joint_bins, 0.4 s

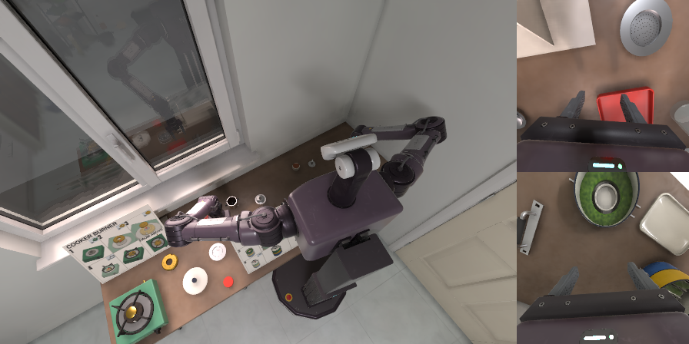R joints 84 65 -121 102 -54 -9 77, 394 -343 904, 0 0 -100, -73 68 0, 92. L joints 73 71 -121 95 -42 -9 106, 349 409 841, 0 0 -100, 9 100 0, 66. Torso joints 879. Base. Camera -168 274 2118, 51 -10 -85, -33 -94 -8

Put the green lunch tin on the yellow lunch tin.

119 180 115 143 149 117 58 213 128 128 128 128 128 128 128 152 128 128 128 128
